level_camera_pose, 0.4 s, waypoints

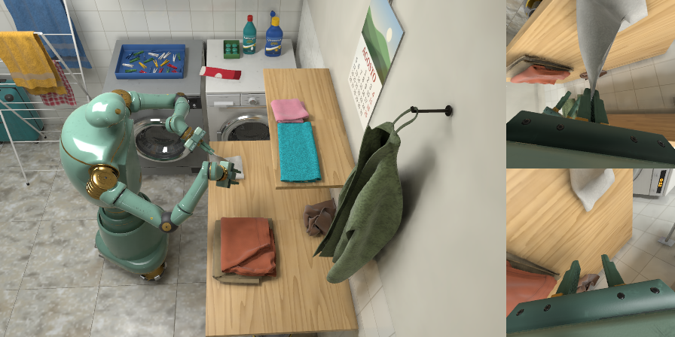R -27 1409 1017, 53 75 40, 16 -55 82, 40. L -154 1405 1163, 79 49 -36, 55 -34 76, 3. Base. Camera 2450, 3 80 60, 100 -3 0
R493852504553575540516445582040 L461851541579549464555466576003 B500500500

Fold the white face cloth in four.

R498855513546581536496462592045 L456853541582544463551474582000
